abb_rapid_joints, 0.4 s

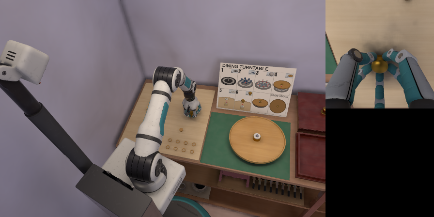R joints -14 65 82 0 33 -38, 635 140 36, 0 0 -100, 63 78 0, 31, tips 0 -23 147, 22 -7 148, 14 19 148, -14 19 148, -23 -7 147. Torso joints 805. Base. Camera -185 -410 1352, 45 44 -78, 52 -84 -17
MoveAbsJ [-13.6,64.7,82.2,0.2,33.0,-37.8], vmax, fine, tool0;
g_MoveTo 30.7;
Set_thumb [0.0,-23.0,146.9];
Set_index [21.8,-7.3,147.7];
Set_middle [13.9,18.8,147.7];
Set_ring [-14.1,19.1,147.7];
Set_little [-22.8,-7.4,147.2];
Set_torso [805.0];
Set_base [0.0,0.0,0.0];

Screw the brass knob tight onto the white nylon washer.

MoveAbsJ [-13.5,64.5,82.4,0.2,33.0,-37.8], vmax, fine, tool0;
g_MoveTo 12.8;
Set_thumb [0.0,-9.9,140.3];
Set_index [3.2,-0.4,136.9];
Set_middle [2.4,3.1,136.8];
Set_ring [-1.9,3.6,136.9];
Set_little [-4.5,-1.4,136.8];
Set_base [-0.1,-0.1,0.0];
